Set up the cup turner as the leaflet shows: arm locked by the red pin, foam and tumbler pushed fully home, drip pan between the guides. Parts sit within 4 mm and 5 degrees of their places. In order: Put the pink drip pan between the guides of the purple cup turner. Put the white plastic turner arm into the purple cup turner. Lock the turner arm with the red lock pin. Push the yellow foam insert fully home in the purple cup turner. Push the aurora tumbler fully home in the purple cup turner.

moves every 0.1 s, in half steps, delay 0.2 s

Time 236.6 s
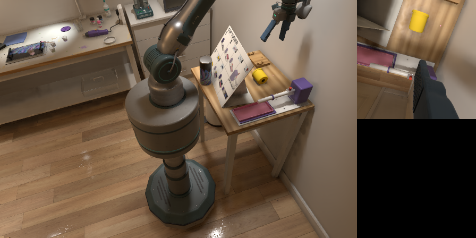C548 R611669523500600500596500528090e532567484

B503527500
B502516500
hold
hold
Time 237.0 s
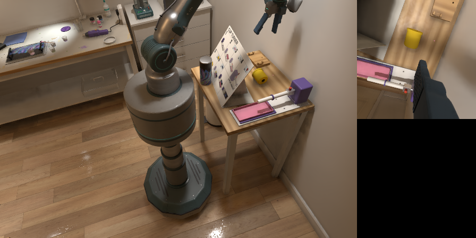C548 R607669539500600500596500528090e528567500

hold
hold
hold
hold
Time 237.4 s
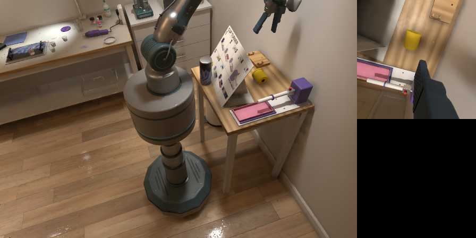C548 R607668540500600500596500528090e527567501

hold
R499518498
R501542496
R504570495502500499500
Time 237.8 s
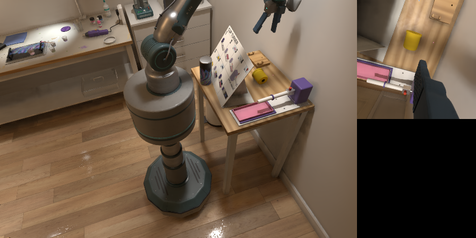C548 R607669541500600500596500528090e527567501

R506586493
R504594493504502499500
R503596497504502499500
R503596497505500497500
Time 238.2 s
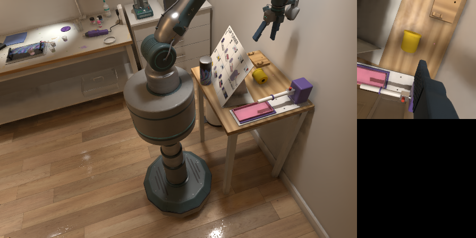C548 R608682540500600501596500528090e532572503

R503594497
R504594495503500497500
R504596495502502499500
R505596495504502499500
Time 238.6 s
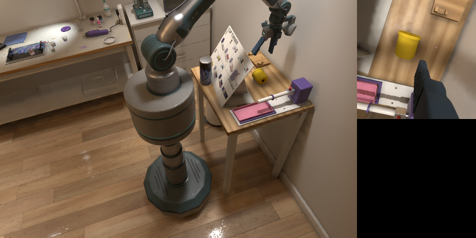C548 R609703539501600503596498527090e539581505

R507592496505500497500
R505574495
R503552497502500499500
R501524498
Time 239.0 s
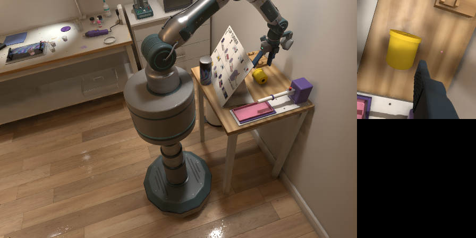C548 R611723539501600506596497526090e546593506

R499506498
hold
hold
R499506502
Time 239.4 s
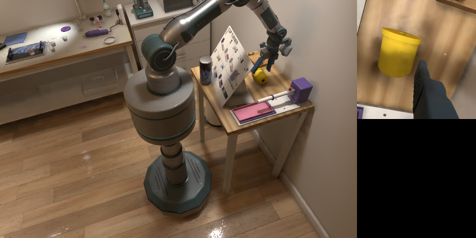C548 R611731538502600507596496526090e548598507

R499518502
R499532502
R501536502
R498538501
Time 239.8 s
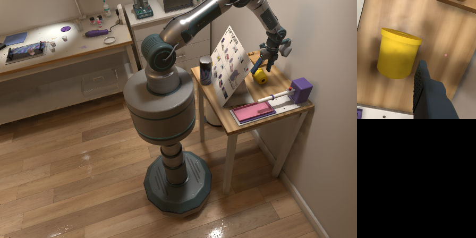C548 R611733539502600507596496526090e549600507

R497534503
R498526501
R498518499
R496516499
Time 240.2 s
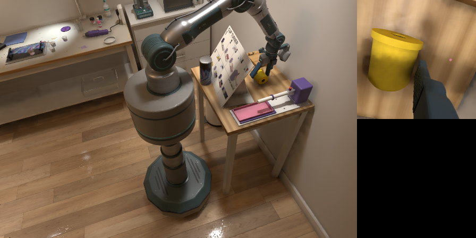C548 R612741539502600507596497526090e551606509

R494514498
R494510498
R495504496
hold
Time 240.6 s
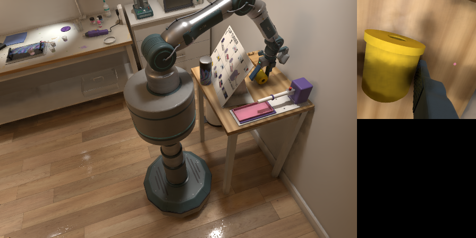C548 R611745540502600507596496526090e552609509

hold
R498498499
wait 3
R499498498500500500482
hold
hold
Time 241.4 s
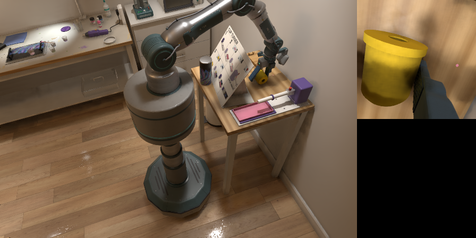C548 R611746539502600507596496526090e552610509

R498496499
hold
hold
hold
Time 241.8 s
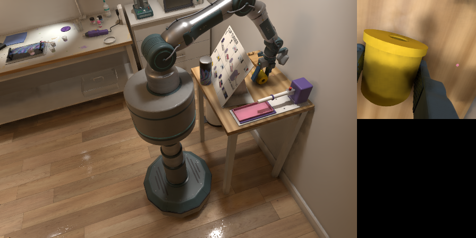C548 R611746539502600507596496526072e552610509

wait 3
R498498499501500498460
R498498499501500498460
R497496497500500500460
R499496498500500500490
R498498499500500500490
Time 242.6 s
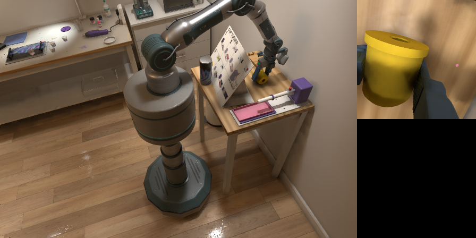C548 R611746539503600507596496526067e552609509

R498498499500500500490
hold
hold
hold
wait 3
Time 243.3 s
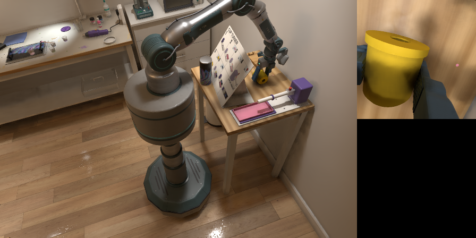C548 R611746539502600507596496526066e552609509

R499486498
R499470496
R498452491
R500440485500502500500
R500432475499508502500
R502430463501518502500
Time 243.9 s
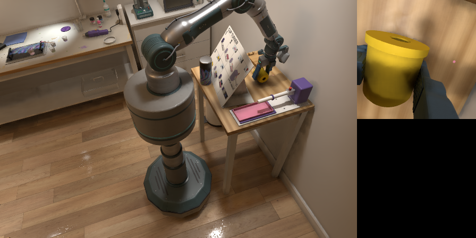C548 R611741539503600507596496526066e551605508

R505428446501526504500
R507426434501530504500
R507432428499532506500
R504442430499534506500
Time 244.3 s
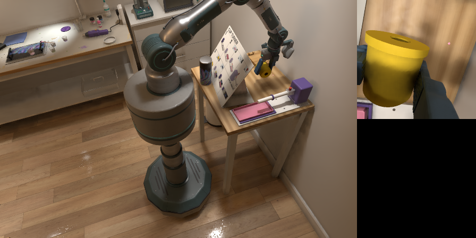C548 R612727531502600507599497515066e548594502

R502458434500534506500
R500470436500534504500
R496482438498534504500
R497488440499534504500
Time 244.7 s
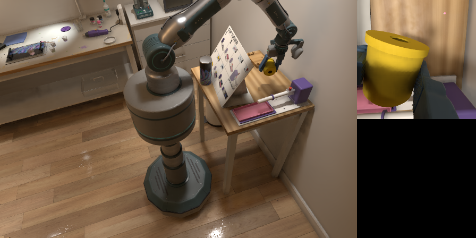C548 R613715517500600508600501491066e546585493

R497492441499534504500
R499490440501534504500
R497490439501534504500
R494492440500534504500
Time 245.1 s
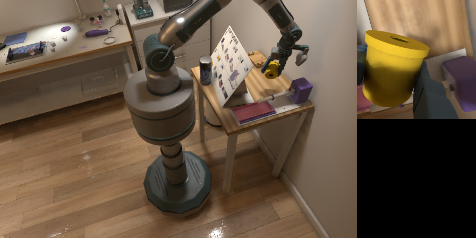C548 R613713504499600508594504466066e546582486

R488494441498534505500
R484494445500534504500
R476496446501534504500
R468498446500534503500
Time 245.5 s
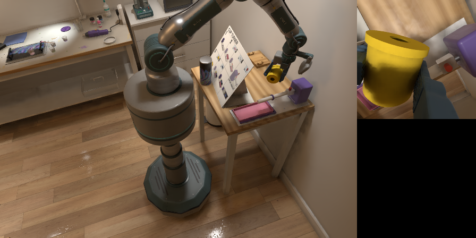C548 R612712491498600509582507444066e545580478

R461498447498534504500
R455498446500534506500
R454498446500534506500
R454500449499532504500
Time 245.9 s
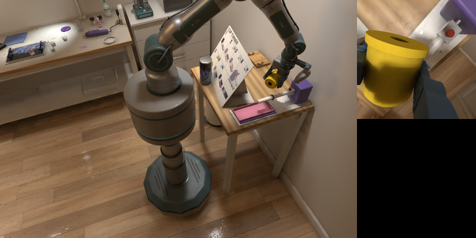C548 R606712480497599510566509425066e543577472

R447500454499530504500
R436500459500528504500
R422504463501522503500
R411506468499516502500
